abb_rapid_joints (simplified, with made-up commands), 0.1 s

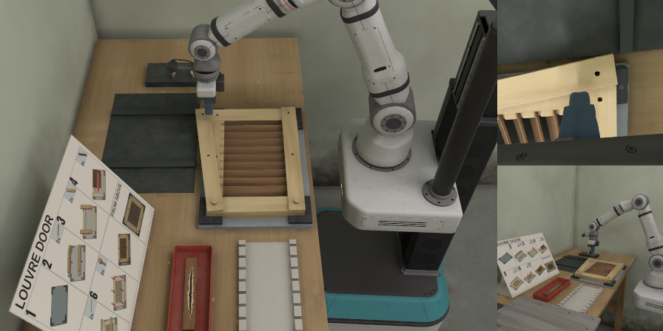R joints 2 18 108 0 53 -5, 542 -18 73, 0 0 -100, 5 -100 0, 0. Torso joints 380. Base. Camera 374 1135 1175, 3 -66 -75, -100 -5 0
MoveAbsJ [2.1,18.3,108.2,-0.1,53.3,-5.1], v10, fine, tool0;
g_MoveTo 0.0;
Set_torso [380.0];
Set_base [0.0,0.0,0.0];

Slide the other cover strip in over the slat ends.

MoveAbsJ [1.8,19.4,106.6,-0.1,53.8,-4.8], v80, fine, tool0;
g_MoveTo 3.4;
Set_base [0.2,0.0,0.0];
